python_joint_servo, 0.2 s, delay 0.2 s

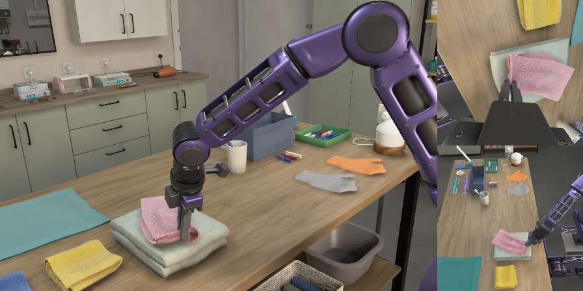R joints -19 25 15 103 -32 43 -19, 510 226 91, 33 -10 -94, 90 -27 34, 5. Torso joints 55. Camera -108 663 554, 70 -63 -33, -68 -74 -4
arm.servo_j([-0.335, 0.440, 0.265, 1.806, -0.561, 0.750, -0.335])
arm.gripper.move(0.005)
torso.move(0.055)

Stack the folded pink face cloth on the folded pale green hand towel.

arm.servo_j([-0.401, 0.453, 0.228, 1.783, -0.559, 0.816, -0.174])
arm.gripper.move(0.000)
